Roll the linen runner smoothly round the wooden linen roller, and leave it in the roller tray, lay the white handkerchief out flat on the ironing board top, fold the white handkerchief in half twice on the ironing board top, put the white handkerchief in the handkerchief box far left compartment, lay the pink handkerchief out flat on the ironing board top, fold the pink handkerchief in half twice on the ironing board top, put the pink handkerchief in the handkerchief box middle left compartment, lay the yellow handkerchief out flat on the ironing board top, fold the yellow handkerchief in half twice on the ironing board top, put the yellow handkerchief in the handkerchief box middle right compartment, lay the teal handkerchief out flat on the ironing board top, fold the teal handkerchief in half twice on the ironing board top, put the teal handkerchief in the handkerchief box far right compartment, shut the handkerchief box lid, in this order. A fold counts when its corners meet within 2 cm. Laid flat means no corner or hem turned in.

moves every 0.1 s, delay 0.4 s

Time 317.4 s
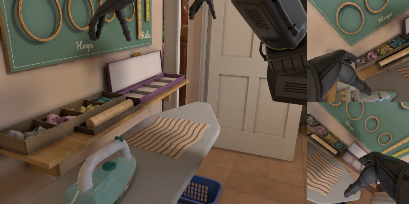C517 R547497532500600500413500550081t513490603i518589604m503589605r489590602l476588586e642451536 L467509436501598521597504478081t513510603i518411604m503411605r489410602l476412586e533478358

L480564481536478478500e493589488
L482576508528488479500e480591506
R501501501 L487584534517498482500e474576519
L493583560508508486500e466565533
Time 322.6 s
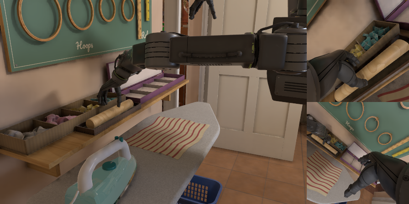C517 R548497531500600500413500550081t513490603i518589604m503589605r489590602l476588586e642450536 L456580506500600500590500455051t513492605i518429606m503429605r490429602l477427592e505519427

hold
hold
L501502499501500501500t500498500i500501500r500501500l500501500
L501504500501500503500t500492500i500504500m500502500
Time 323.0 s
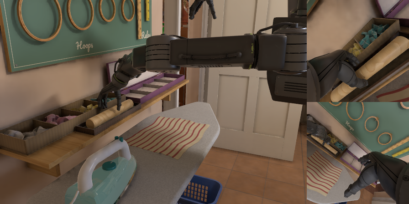C517 R547497531500600500413500550081t513490603i518589604m503589605r489590602l476588586e642450536 L455583506500600500590500455051t513493605i518429606m503429605r490428602l477426592e506521428

L501506500502500504500t500498500i500501500m500501500l500501500
L502508500503500505500t500501500m500501500l500501500
L502508499503500506500t500503500i500499500m500501500r500501500l500501500
L503509499503499506500
L503509499503499506500t500499500i500501500m500501500r500502500l500501500
L503509500503500506500t500496500i500502500r500501500
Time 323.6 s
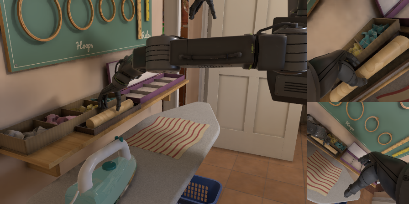C517 R548497531500600500413500550081t513490603i518589604m503589605r489590602l476588586e642450536 L455584506498600501590502456045t513488605i518431606m503430605r490429602l477427592e505522428

L503509500503500506500t500500499i500501500
L502507500503500505500
Lt500502500
hold
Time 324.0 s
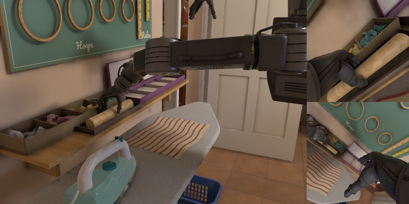C517 R548497531500600500413500550081t513490603i518589604m503589605r489590602l476588586e642450536 L456587506492600504589509456048t513491605i518431606m503431605r490430602l477429592e505523426

hold
hold
Lt500499500
Lt500494500i500506500m500506500r500506500l500506500
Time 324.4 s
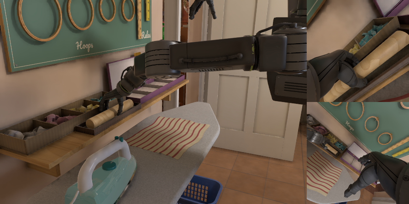C517 R548497531500600500413500550081t513490603i518589604m503589605r489590602l476588586e642450536 L456589507486599507589515457046t513490604i518432606m503431605r490431602l477429592e505525425

Lt500488500i500512500m500512500r500512500l500511500
Lt500495500i500506500m500506500r500506500l500506500
Lt501491498i500503499m500500499r500501500l500503500
Lt502478495i500507498m500501499r500503499
Lt503469490i499513496m500505498
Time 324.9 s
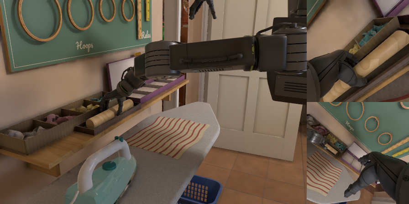C517 R548497531500600500413500550081t513490603i518589604m503589605r489590602l476588586e642450536 L456589507486599507589516457040t513487605i518435606m504434605r490434602l477433592e505525425

Lt502472491m500507498
Lt501471491i500518496m500510498l500503500
Lt501472491r501505499
hold
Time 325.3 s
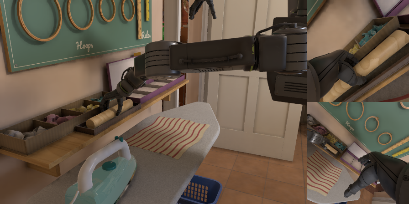C517 R547497531500600500413500550081t513490603i518589604m503589605r489590602l476588586e642450536 L456589507486599507589516457035t513484604i518436605m503436605r489436602l477438592e505525425

hold
L501492499
L501483499e498488498
L501476499e498483495
L501473499500501500500t500471490
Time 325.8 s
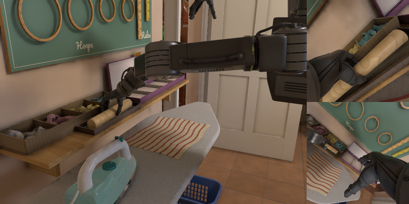C517 R547497531500600500413500550081t513490603i518589604m503589605r489590602l476588586e643450536 L456589507486599507589516457034t514483604i518437605m503437605r490437602l477440592e505525425

L502474499
L502475499
L503480498
L503483498500501500500
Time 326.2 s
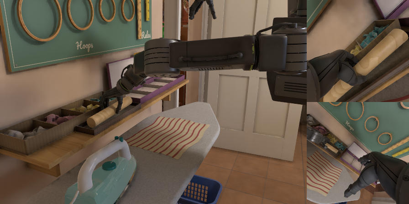C517 R547497531500600500413500550081t513490603i518589604m503589605r489590602l476588586e643451536 L456585507486599507589516457034t514483605i518437605m503437605r490437602l477440592e505522424

L505488498500507500500
L508491499500513500500
L513493500500519500500
L519494501500521500500
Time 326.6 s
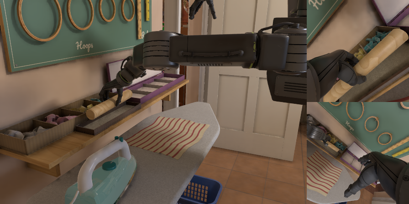C517 R547497531500600500413500550081t513490603i518589604m503589605r489590602l476588586e643451536 L456578506486599507588516456034t514483604i518437605m503437605r490437602l477440592e504518423

L525494503500522500500t499471490i499517496l501501500e498492485
L530494506500523500500e499491487
L535494507500523499500e499491490
L539496507500523499500e499493490
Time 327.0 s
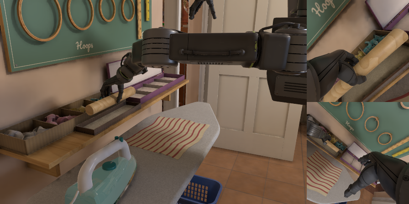C517 R547497531500600500413500550081t513490603i518589604m503589605r489590602l476588586e643451536 L458575506487599508583516447034t514483604i518437605m503437605r490437602l477440592e503516419

L541496508500523499500e499494493
Re500498501 L543497508500523500500e500495494
L542498509500523500500e500495497
L541499509500523500500e500497499
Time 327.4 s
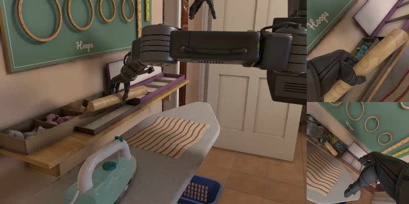C517 R547497531500600500413500550081t513490603i518589604m503589605r489590602l476588586e643451536 L466573508489599511569516429034t513483604i518437605m503437605r490437602l478440592e503514415

L540499509501523499500e501494501
Re500502500 L539499509501522499500e501495503
L538501509500522499500m501509497l499500500
L537501510500521500500
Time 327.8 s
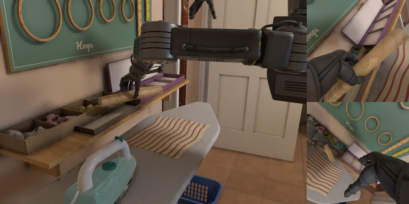C517 R548497531500600500413500550081t513490603i518589604m503589605r489590602l476588586e642450536 L479572511492599513550515415034t513483604i518437605m503437605r490437602l478440592e503513413

L538504510500521500500
L540506511500521500500
L541509512500521500500
L542511513500521500500
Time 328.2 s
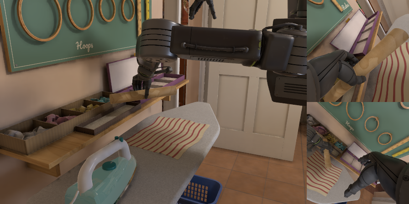C517 R547497531500600500413500550081t513490603i518589604m503589605r489590602l476588586e642451536 L490572514495599515528516405034t513483604i518437605m503437605r490437602l477440592e503511413

L541513514500521499500
L539514514500521499500
L536515514500521499500
L534516513501521500500
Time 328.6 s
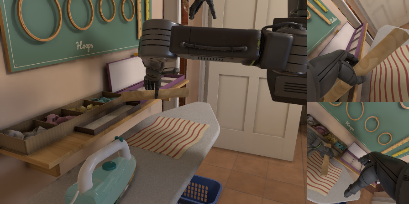C517 R547497531500600500413500550081t513490603i518589604m503589605r489590602l476588586e642451536 L502573517498599515506515401034t513483604i518437605m504437605r490436602l477440592e503512416

L531517512501521500500
L527518510501521500500
L521519509500521500500e508528517
L516520508500520500500e509528517
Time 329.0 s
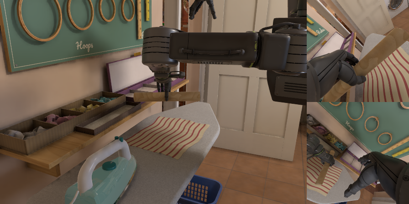C517 R548497531500600500413500550081t513490603i518589604m503589605r489590602l476588586e642451536 L514577522502599515485515402034t513483604i518437605m504437605r490436602l477440592e504517422

L511521507501515500500e508523515
L508523505e507520511
L505526504
L504529503
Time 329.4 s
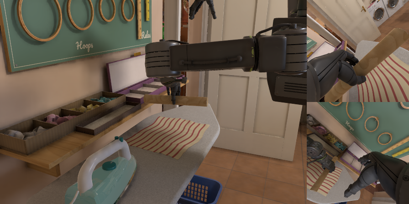C517 R548497531500600500413500550081t513490603i518589604m503589605r489590602l476588586e642451536 L522583525506599514463515408034t513483604i518437605m504437605r490436602l477440592e506526427

L502533503
L500536503
L499538503
L499537503l501501500
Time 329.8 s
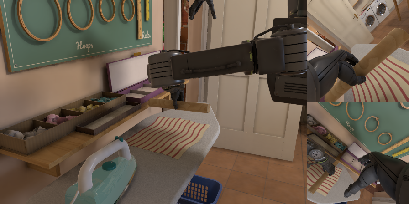C517 R547497532500600500413500550081t513490603i518589604m503589605r489590602l476588586e642451536 L525589527508599514452516414034t513483604i518437605m504437605r490436602l477440592e508532431

L499527501
L500516500
hold
hold
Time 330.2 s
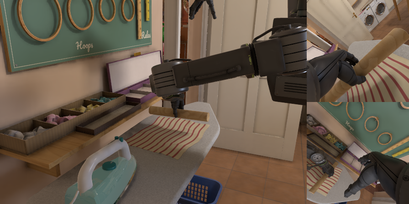C517 R548497532500600500413500550081t513490603i518589604m503589605r489590602l476588586e642451536 L525600529508599514452516414034t513483604i518437605m504437605r490436602l477440592e511540433

hold
hold
L501501500
L500502501500500501500
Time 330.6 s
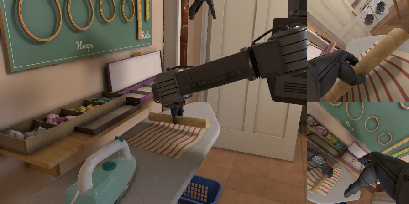C517 R548497532500600500413500550081t513490603i518589604m503589605r489590602l476588586e642451536 L525607529508599514452516414034t513483604i518437605m504437605r490436602l477440592e513545434

L500504501
L499506501501500502500
L499507501501500502500
L499507501501500502500
L499508501501500502500
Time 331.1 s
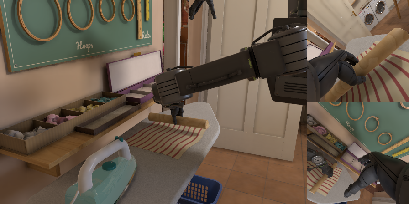C517 R548497532500600500413500550081t513490603i518589604m503589605r489590602l476588586e642451536 L525607529507599514452516414034t513483604i518437605m504437605r490436602l477440592e513545435

L500508500501500503500t501471490r500504499l499500500
L500508500
L500507499
L501507499
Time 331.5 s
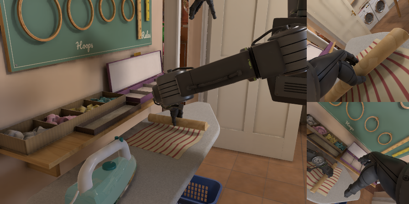C517 R548497532500600500413500550081t513490603i518589604m503589605r489590602l476588586e642451536 L524609530506599515451516414034t513483604i518437605m504437605r490436602l477440592e514546435

L500506499
L500506499
L500505500
L500504500
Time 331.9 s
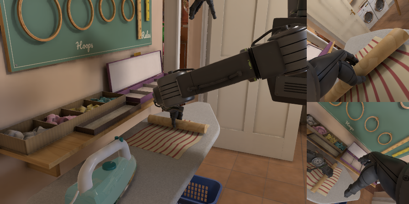C517 R548497532500600500413500550081t513490603i518589604m503589605r489590602l476588586e642451536 L524612530503599515451515414034t513483604i518437605m504437605r490436602l477440592e515547436

L501500499
L500500499
hold
hold
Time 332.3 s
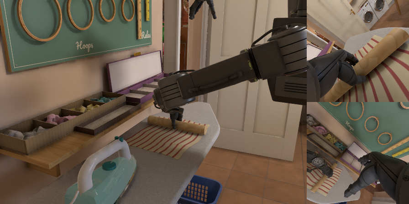C517 R548497531500600500413500550081t513490603i518589604m503589605r489590602l476588586e642451536 L524613530503599516451515414033t513483604i518437605m504437605r490436602l477439592e516548436

Ll501502500
hold
Lt501478494i500513497m500507498r500503500l500501500
Lt500492499i500504500m500502500r500501500
Lt500501500i500499500m500499500r500499500l500499500
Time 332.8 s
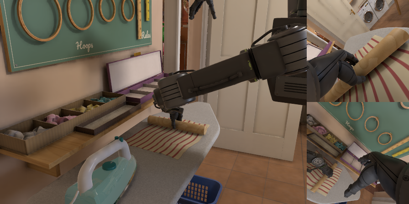C517 R548497532500600500413500550081t513490603i518589604m503589605r489590602l476588586e642451536 L524613530503599515451515414033t512483604i518437605m504436605r490436602l477439592e516548436

Lt500501500i500499500m500499500r500499500l500498500
Lt500501500i500498500m500498500r500498500l500497500
Lt500502500i500498500m500497500r500497500l500496500
Lt500505500i500495500m500495500r500495500l500493500
Li500497500m500498500r500497500l500494500
Lt500503500i500499500r500499500
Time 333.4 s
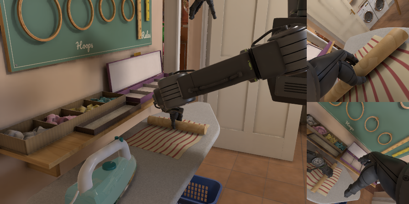C517 R548497531500600500413500550081t513490603i518589604m503589605r489590602l476588586e642451536 L524613530503599515451515414037t513485605i518435606m504435605r490435602l477439592e516548436

Li500501500m500501500r500501500
Lt500502500i500498500m500498500r500498500l500496500
Lt500503500m500497500r500497500
hold
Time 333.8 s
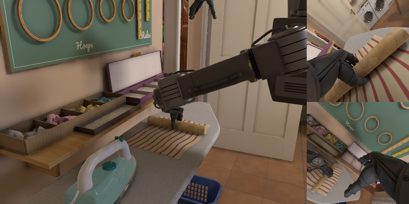C517 R548497532500600500413500550081t513490603i518589604m503589605r489590602l476588586e642451536 L524613530503599515451515414045t513489605i518431606m504431605r490431602l477432592e516548436

L501500499
Lt500503500i500497500m500497500r500497500l500498499
Lt500504500i500496500m500496500r500496500
L501499500r500497500l500498500
